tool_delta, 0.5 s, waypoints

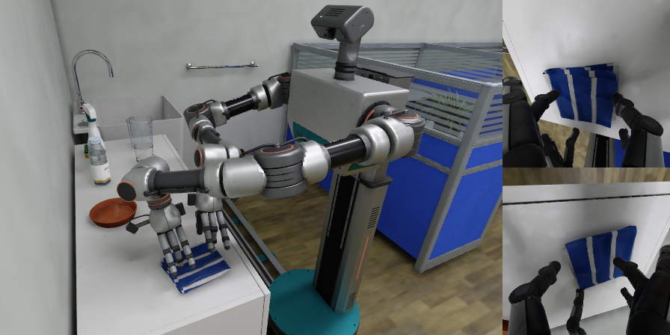R -106 607 733, -4 96 -27, 46 -22 -86, 82, tips 0 -50 145, 23 103 129, 0 50 147, -23 103 129. L -176 608 661, 24 96 -13, -40 21 89, 82, tips 0 50 146, 23 -98 133, 0 -50 147, -23 -102 129. Base. Camera 663, 2 46 89, 100 -5 0

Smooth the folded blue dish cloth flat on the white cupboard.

R501507505503500500510t500495500i500500500m500504500r500500500 L500493505497500500510t500506500i500496496m500496500r500500500
